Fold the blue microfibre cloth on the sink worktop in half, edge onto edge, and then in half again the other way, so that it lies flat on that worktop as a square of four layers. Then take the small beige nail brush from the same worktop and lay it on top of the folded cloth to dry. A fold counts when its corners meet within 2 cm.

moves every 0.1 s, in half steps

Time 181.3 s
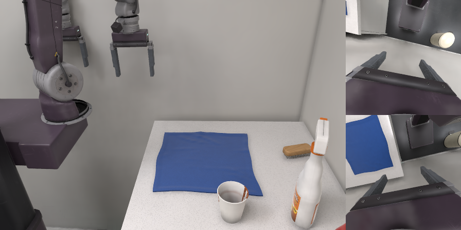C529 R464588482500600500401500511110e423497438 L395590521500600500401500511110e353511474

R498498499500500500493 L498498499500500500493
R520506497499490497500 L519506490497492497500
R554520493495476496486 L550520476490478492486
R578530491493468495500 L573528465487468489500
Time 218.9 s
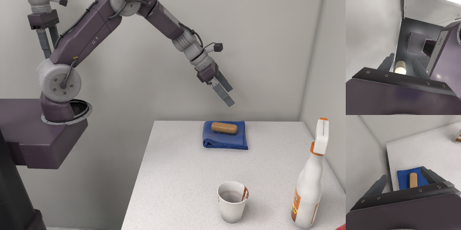C529 R550614481560579492486500401110e464522461 L388573504500600500487500401059e342501459

hold
hold
hold
hold
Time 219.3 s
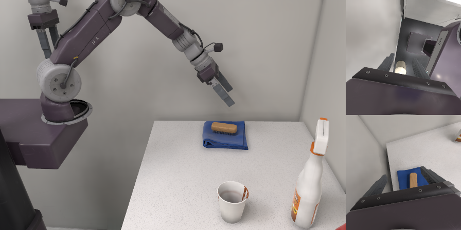C529 R550614481560579492486500401110e464522461 L388573504500600500487500401059e342501459

done
